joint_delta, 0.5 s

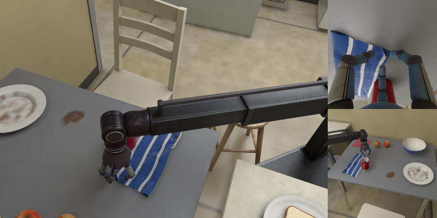R joints 11 258 258 0 -90 48, 988 -186 34, 0 -1 -100, 51 -86 1, 41, tips 0 -28 147, 24 14 147, -24 14 146. Torso joints 530. Camera 1090 312 897, -31 -60 -73, -91 41 5

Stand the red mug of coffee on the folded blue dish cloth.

R500500500500500500499t500500500i500500500m500500500 T557
